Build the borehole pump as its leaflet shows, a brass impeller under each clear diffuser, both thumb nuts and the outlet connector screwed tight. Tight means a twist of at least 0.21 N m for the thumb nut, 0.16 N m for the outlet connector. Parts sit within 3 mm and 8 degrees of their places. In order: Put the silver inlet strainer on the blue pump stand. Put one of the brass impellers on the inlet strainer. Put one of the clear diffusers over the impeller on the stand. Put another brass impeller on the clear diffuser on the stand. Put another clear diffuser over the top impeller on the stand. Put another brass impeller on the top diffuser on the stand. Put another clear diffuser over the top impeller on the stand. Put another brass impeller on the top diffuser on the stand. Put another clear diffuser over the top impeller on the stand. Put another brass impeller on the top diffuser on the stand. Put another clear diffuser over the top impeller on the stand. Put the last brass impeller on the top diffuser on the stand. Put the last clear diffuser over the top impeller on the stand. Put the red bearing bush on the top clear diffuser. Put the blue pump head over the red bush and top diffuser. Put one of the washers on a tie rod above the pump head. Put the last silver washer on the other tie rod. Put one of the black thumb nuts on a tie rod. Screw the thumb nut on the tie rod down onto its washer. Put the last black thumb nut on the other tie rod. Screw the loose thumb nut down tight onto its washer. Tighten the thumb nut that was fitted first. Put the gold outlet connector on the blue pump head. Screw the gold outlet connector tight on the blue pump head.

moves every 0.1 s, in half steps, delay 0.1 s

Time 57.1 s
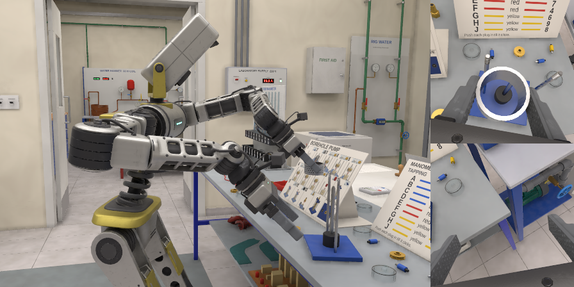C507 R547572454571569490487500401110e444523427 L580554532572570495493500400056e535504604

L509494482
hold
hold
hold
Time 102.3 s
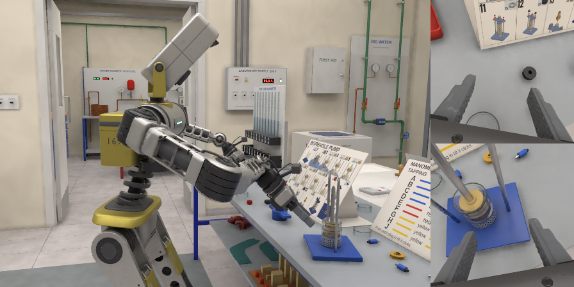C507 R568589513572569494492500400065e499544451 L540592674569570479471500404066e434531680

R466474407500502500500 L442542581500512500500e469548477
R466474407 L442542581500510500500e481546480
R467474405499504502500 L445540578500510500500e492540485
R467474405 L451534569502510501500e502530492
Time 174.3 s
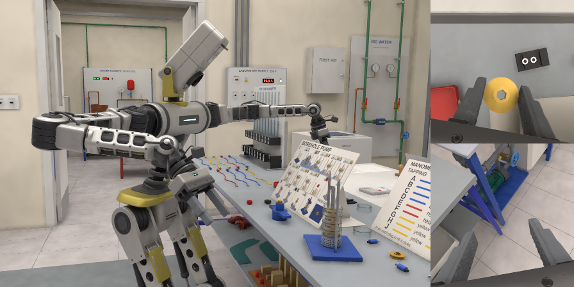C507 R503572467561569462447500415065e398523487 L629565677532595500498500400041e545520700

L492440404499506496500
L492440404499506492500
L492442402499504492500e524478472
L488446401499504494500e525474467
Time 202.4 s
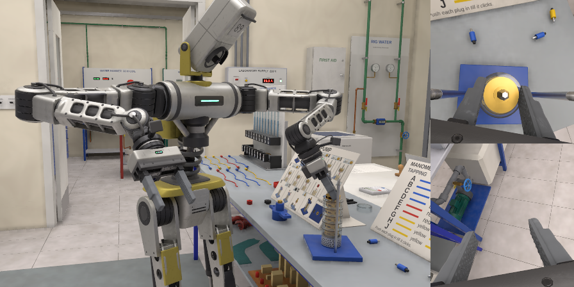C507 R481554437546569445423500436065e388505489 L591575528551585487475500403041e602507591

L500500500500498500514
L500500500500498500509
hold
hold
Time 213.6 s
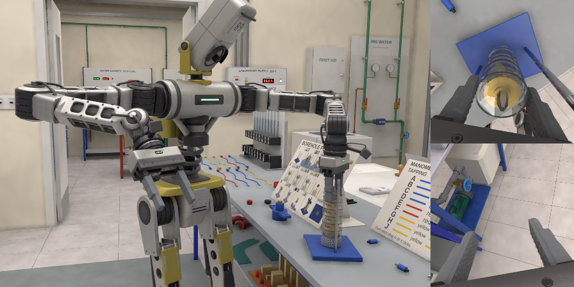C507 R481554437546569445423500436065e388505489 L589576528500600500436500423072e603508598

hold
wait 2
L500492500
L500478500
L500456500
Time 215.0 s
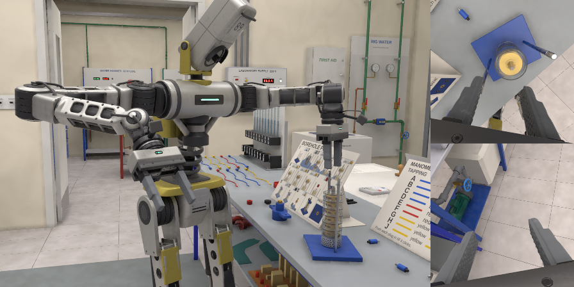C507 R481554437546569445423500436065e388505489 L590554536506600494426500433048e604501612

L500548570485534490500
L500560572486534491500
L498568573485532492500
L496572574483532493500
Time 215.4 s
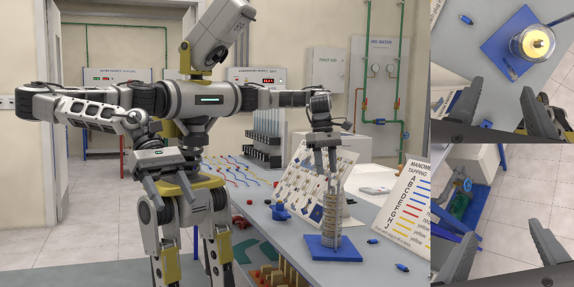C507 R481554437546569445423500436065e388505489 L590565551510598481411500454048e599505635

L493572576483532493500
L487566579480532492500
L483560579477530494500
L475552581473526496500e417476596
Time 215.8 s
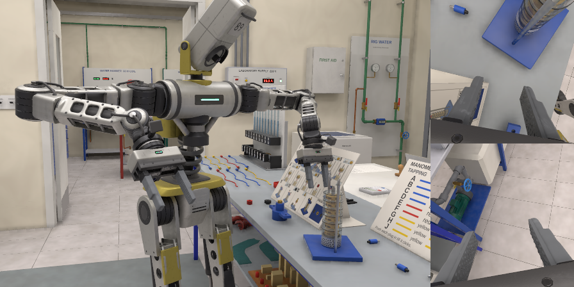C507 R482554437546569445423500436065e388505489 L587580568509593465403500477048e586504658

L468544580470522495500e413470580
L464530573469518496500e420462562
L465520566470512498500e444450536
L468512560472508499500
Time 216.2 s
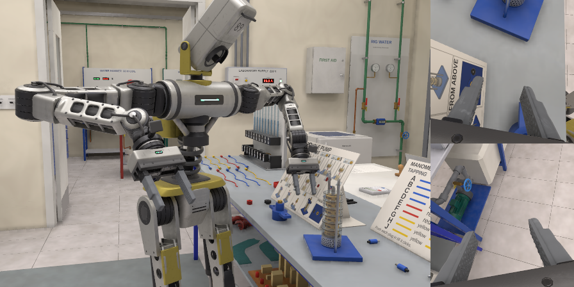C507 R481554437546569445423500436065e388505489 L580589585505583444400500492048e569496672

L462512565472508499500
L453512574468506499500e515464481
L444512583468504499500e514488488
L439514586470504500500e529512482
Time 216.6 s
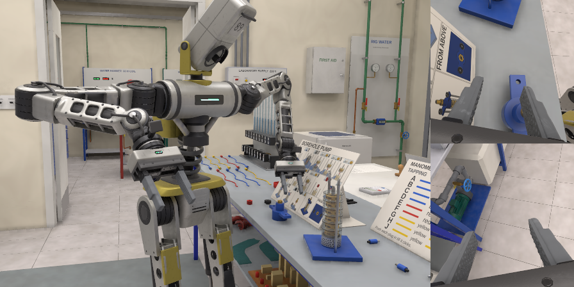C507 R482554437546569445423500436065e388505489 L571592601502568427400500497048e571487669

L441518585478500500500e551536469
L444520586482498500500e561558461
L444522588487496500500e559584458
L444524586491494500500
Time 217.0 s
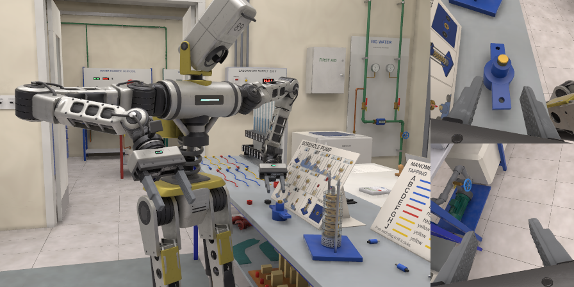C507 R482554437546569445423500436065e388505489 L558595621502556417400500497048e583499661

L444524586493492499500e524624465
L445526585495490498500e496626480
L441528585496490500500e467616502
L446526578496490500500e448590518
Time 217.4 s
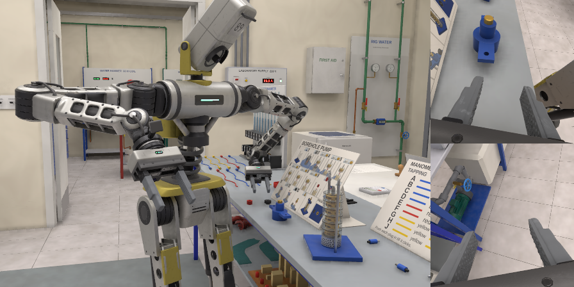C507 R482554437546569445423500436065e388505489 L546601640507552415400500491048e583525657

L460518557496492500500e452556521
L476512535e463528520
L490508516e481510512
L497504504500498500500
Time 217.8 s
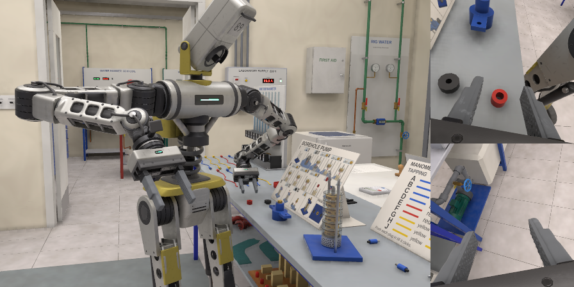C507 R481554437546569445423500436065e388505489 L538604651511550414401500487048e575533661

hold
hold
L501506493
L502514486
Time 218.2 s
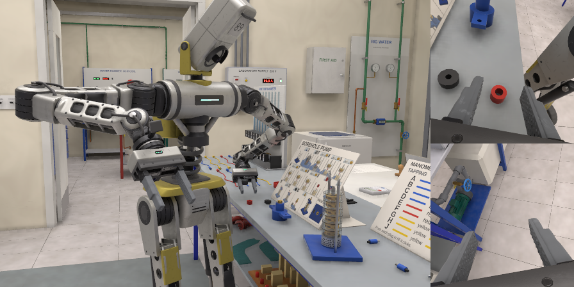C507 R481554437546569445423500436065e388505489 L538605651512550414401500487048e575533661

L502526478e496500502
L503532476
L501532484
L500530491
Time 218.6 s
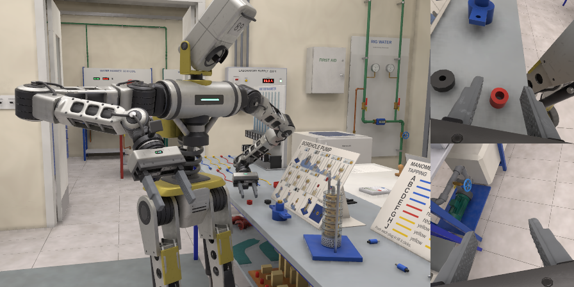C507 R481554437546569445423500436065e388505489 L538610647512550414401500487048e573535660

L501522497
L500512500
L500504500
hold
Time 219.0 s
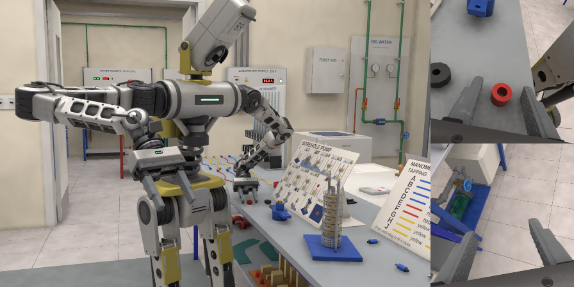C507 R481554437546569445423500436065e388505489 L538614646512550414401500487048e572537660

L500500500500500500467
hold
hold
hold
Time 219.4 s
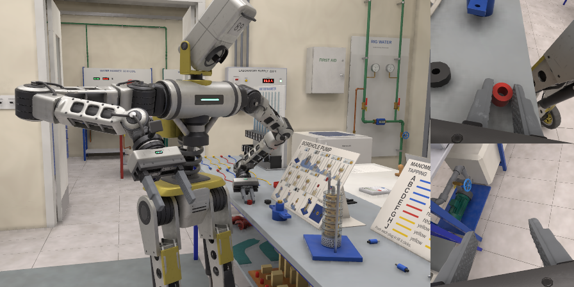C507 R481554437546569445423500436065e388505489 L538614646512550414401500487023e572537660

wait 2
L500486500
L502470499
L508452494504504500500
L518436486507508501500
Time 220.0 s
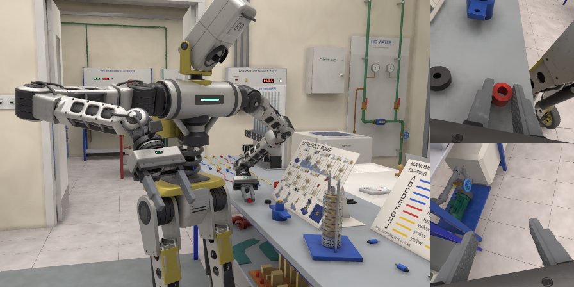C507 R481554437546569445423500436065e388505489 L538610646511550414401500487023e576531660

L535428472510514502500
L548426459514516502500
L557434445512512501500
L562448433507502501500
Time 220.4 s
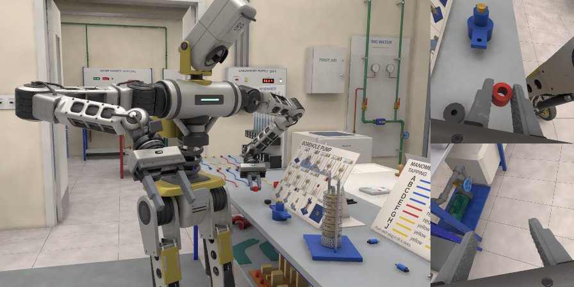C507 R482554437546569445423500437065e388505489 L547595639503559419400500496023e586504658

L568464424503492501500
L572476417500482500500
L573486415497474499500
L572494413495470498500
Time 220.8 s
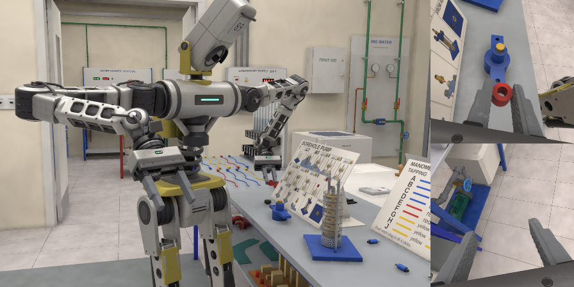C507 R481554437546569445423500437065e388505488 L562588622510560421401500488023e586488655

L571500411492468497500
L569504412491466496500
L566504411491464496500
L561504409491462496500
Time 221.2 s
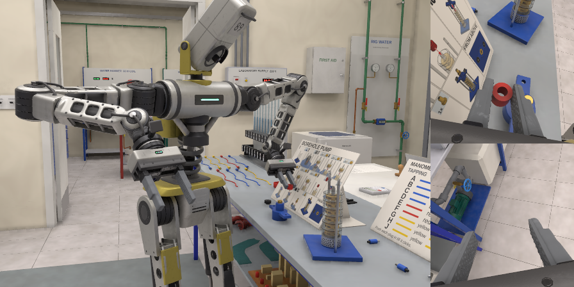C507 R481554437546569445423500436065e388505489 L577588602530555422407500464023e585492657

L553504407491464496500
L544502403493466495500
L530500398493468495500
L515498395495468496500
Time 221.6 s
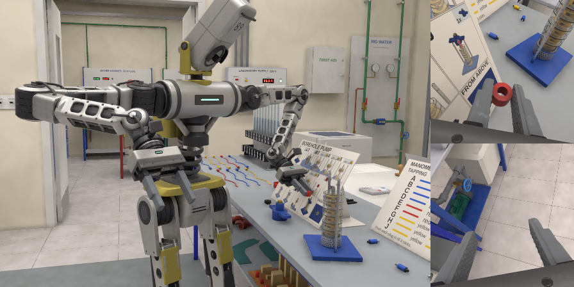C507 R481554437546569445423500436065e388505489 L588588581552549430419500441023e588509655

L498494397496472497500
L479490400498478496500e509616432
L465488403498482496500
L453486407499486498500
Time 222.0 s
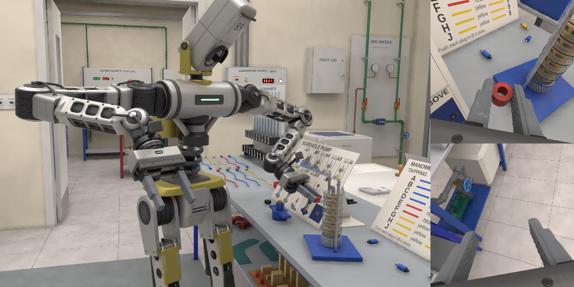C507 R481554437546569445423500437065e388504489 L586587558566545440432500427023e590534641

L445482412500488500500
L439478414500490500500
L444472414500488500500
L452462417498486501500
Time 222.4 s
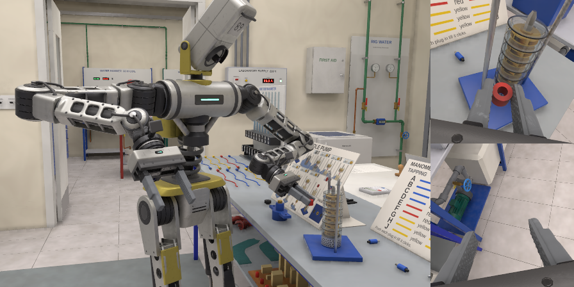C507 R481554437546569445423500437065e388505488 L574582539571545446439501421023e583555618

L472450429499482503500
L495442448502476504500e456536412
L525434475502472504500e456530446
L549428499502472504500e450532474
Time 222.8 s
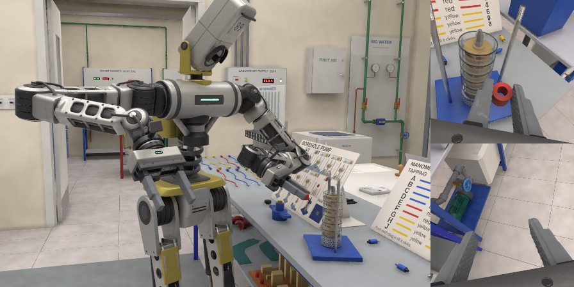C507 R482555437546570445423500436065e388505488 L570571525578547458453500412023e573564599

L563426512500472504500e438538485
L564434518499472503500e431536480
L550452517500478500500e448522478
L531470511502488499500e468510483
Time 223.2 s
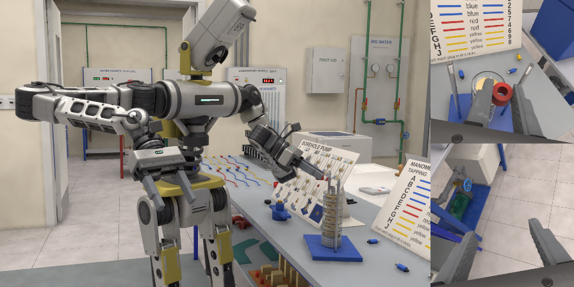C507 R481554437546569445423500436065e388505489 L583556528583550475472499404023e561570595

L514486506502494499500e485504490
hold
L502498499
hold
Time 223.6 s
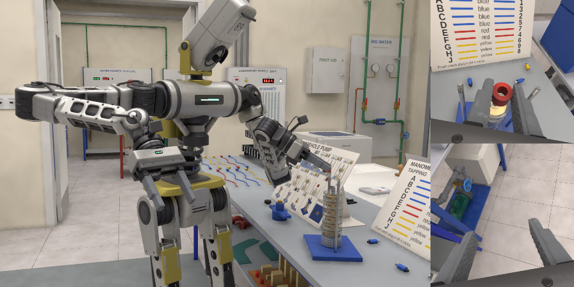C507 R481554437546569445423500436065e388505489 L586554529584550479476500403023e559571594

hold
hold
L510504497e488506504
L521512493e477512508
L523528492e468516517
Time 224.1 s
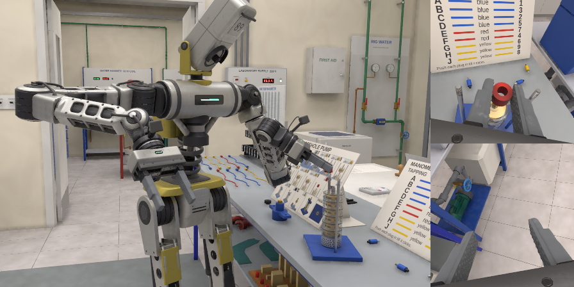C507 R481554437546569445423500436065e388505489 L588555528584550479476500403023e556572594

L520542494e466518525
L510544497e461516525
L503540501e459514521
L500532500e473510517
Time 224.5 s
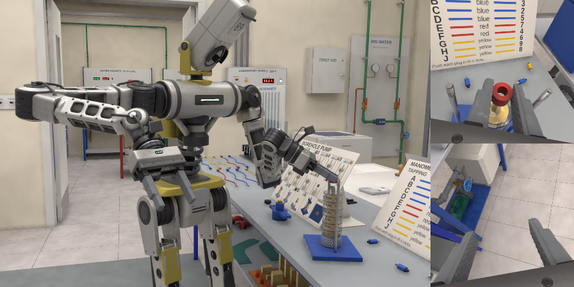C507 R481554437546569445423500436065e388505489 L591564527584550479476500403023e548575599

L500524500
L500518500
L500514500
hold
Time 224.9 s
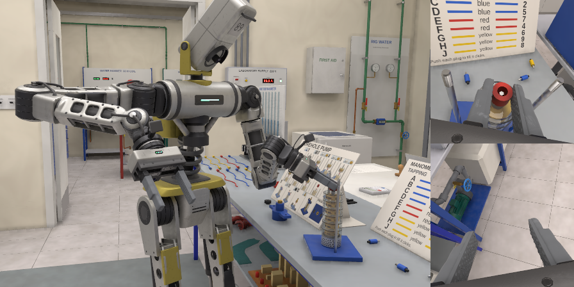C507 R481554437546569445423500436065e388505489 L591568527584550479476500403023e547576602

hold
hold
L500500500500500500515
L500500500500500500513
hold
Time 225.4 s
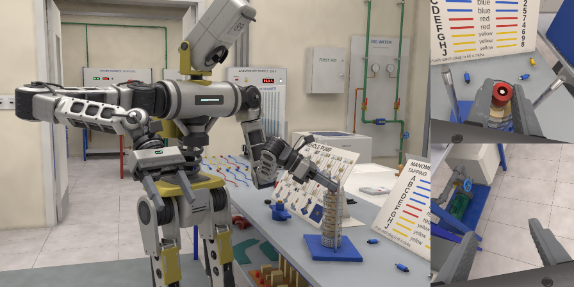C507 R481554437546569445423500436065e388505489 L591568527584550479476500403038e547576602

hold
L494498501
L482492505
L464484510
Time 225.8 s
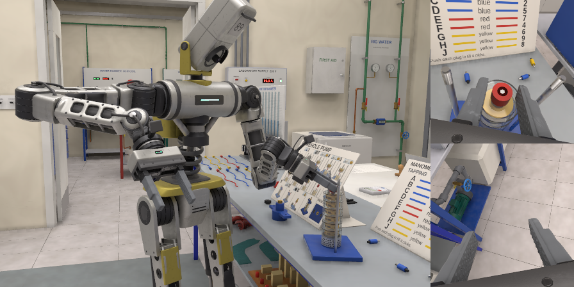C507 R482554437546569445423500436065e388505489 L590568528584550479476500403036e546576602

L446474513e457506491
L444458514e437506479
L458440511e463500463
L478428505e497492447
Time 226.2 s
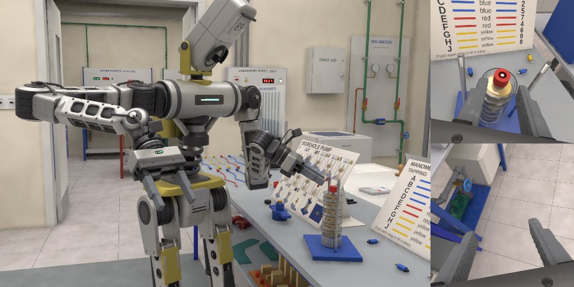C507 R481554437546569445423500436065e388505489 L579560530584551479475500403036e537577597

L494418501e499486433
L500426500e495482435
L500448500
L500472500
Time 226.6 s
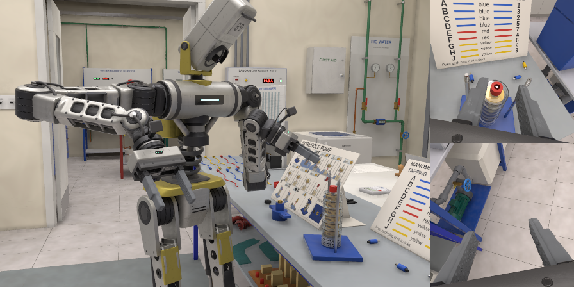C507 R481554437546569445423500437065e388505489 L578544531584550479475500403036e537574585

L500490500
hold
L500500500
hold
B500500496
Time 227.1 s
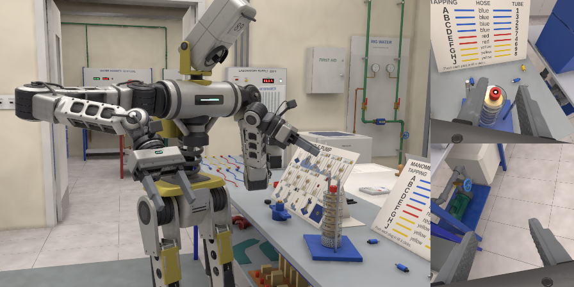C507 R481554437546569445423500436065e388505489 L578542531584550479476500403036e537573583

B500500485
B500500470
R497500499 B500500455
L499498498 B500500443
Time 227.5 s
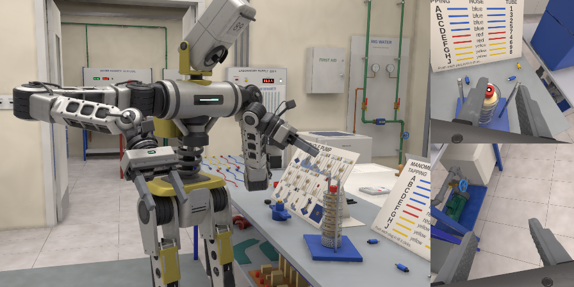C507 R472554437542569442419500441065e381505496 L574542525582550474470500405036e537573578

R497500499 B500500435
R498500501 L499500498 B500500431
R498500501 B500500431
B500500435
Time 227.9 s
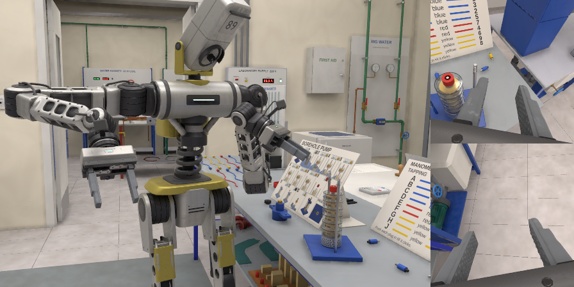C507 R443554441530569435409500459065e365504519 L560542506576550458451500413036e535573566

B500500442
B500500454
B500500468
R503500500 L502500501 B500500483
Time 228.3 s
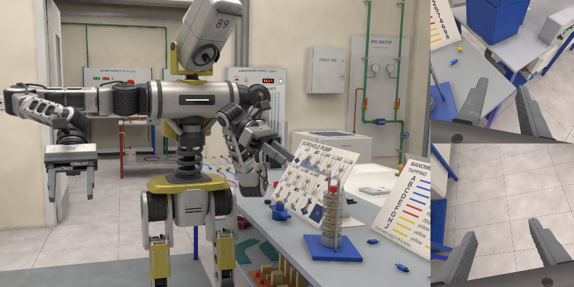C507 R420554449519569431403500474065e356504536 L547542494568550446438500422036e532573558

R504500498 L503500502 B495500495
B482500501
B466500501
B454500500
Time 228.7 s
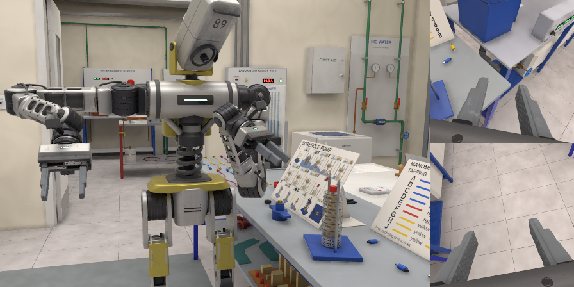C507 R418555454518570431403500476065e354505543 L545542497567551446437501423036e530573565

B450500499
B455500499
B467500500
B484500500
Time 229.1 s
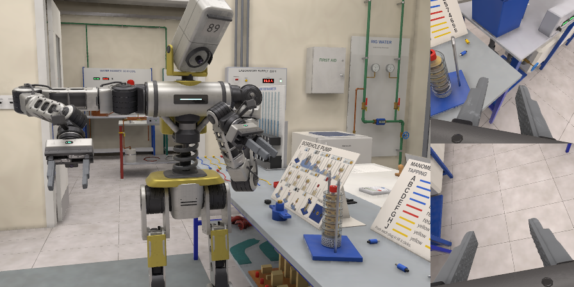C507 R412554475518569430403500476065e350505562 L539542518567550445436500423036e525573584

B497500505
B502500517
B502500533
R502498501 B500500547
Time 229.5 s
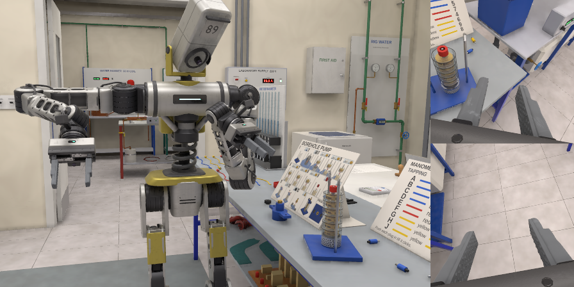C507 R416555474520569431404500472065e352505557 L542542522569550448439501421036e526573587

R503500500 L502500501 B499500558
R504500498 B499500566
L501500501 B500500570
B500500569
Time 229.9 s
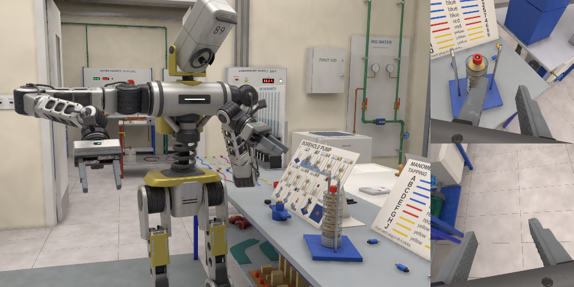C507 R443554467532569436411500455065e365505534 L557542537577550461454500411036e530573598

B500500565
B500500558
B500500547
B500500533
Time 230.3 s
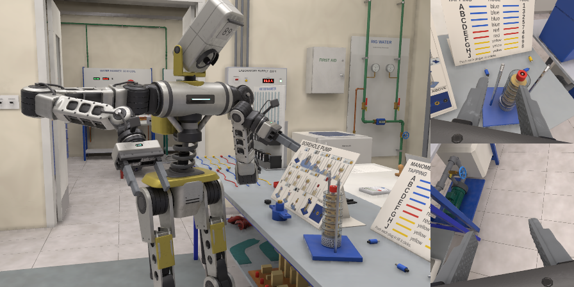C507 R470554464544570443421500439065e380505516 L569542554583550476472500404036e531573609

R497500499 L499500498 B500500517
R496500500
hold
L499500498
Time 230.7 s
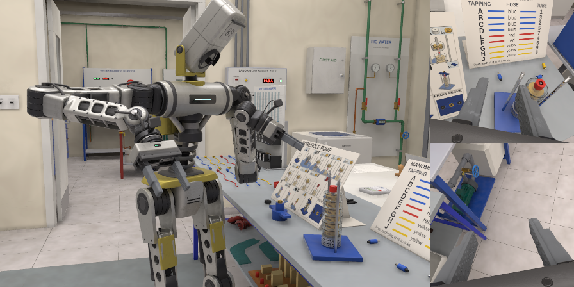C507 R476554464546569445423500436065e383505514 L572542558584550480476500403036e531573610

hold
hold
hold
L491510500501504502522e507502510
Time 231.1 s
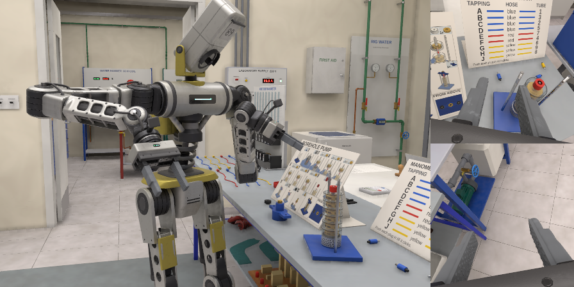C507 R476554464546569445423500436065e383505514 L572542558584550480476500403036e531573610

L480524501500508504500e505506522
L474542507503512510500
L472560512506516515500e493516556
L480584522509516522500e494518575
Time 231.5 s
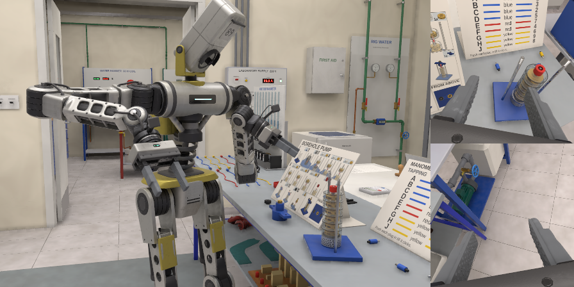C507 R476554464546569445423500436065e383505514 L567551559578556474468501405058e531576619

L490600532510516529500e485516589
L498604539512514532500e470512590
L505600545514514531500e469504584
L515594551514512531500
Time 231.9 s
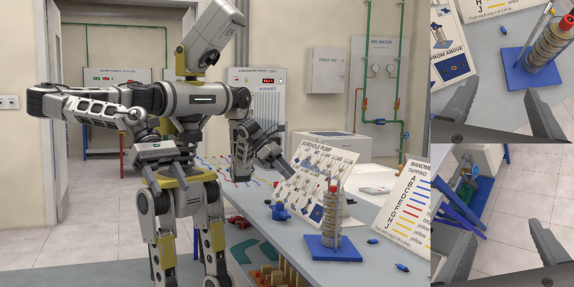C507 R476554464546569445423500436065e383505514 L566573567560575472457501410058e525578638

L526584559515508533500e511494566
L541570567516504532500
L549556569516500532500
L540542569516498532500
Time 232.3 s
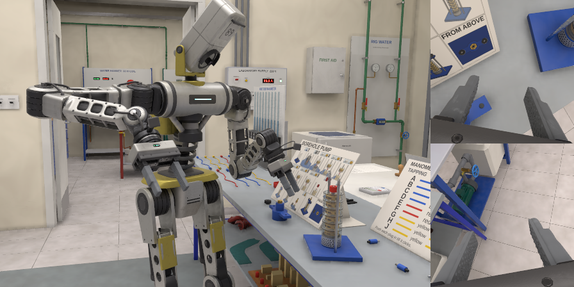C507 R476554464546569445423500436065e383505514 L574589581539590480454500411058e529577650

L520530566516496532500e528492519
L489520557516494532500e534490523
L462512549515492533500e555478541
L445506542514492531500e583460565
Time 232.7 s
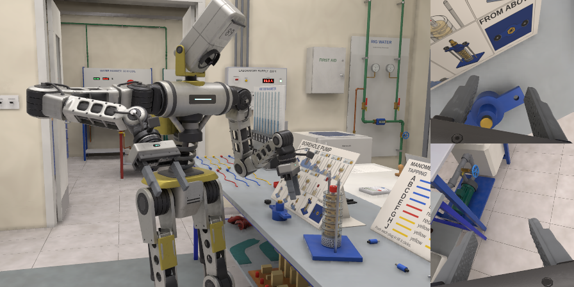C507 R476554464546569445423500436065e383505514 L573594594517598492458499409058e537574657

L440504537515494528500e584452563
L452504529511494521500e554464540
L470502516507496514500e526480520
L485500506e513492507
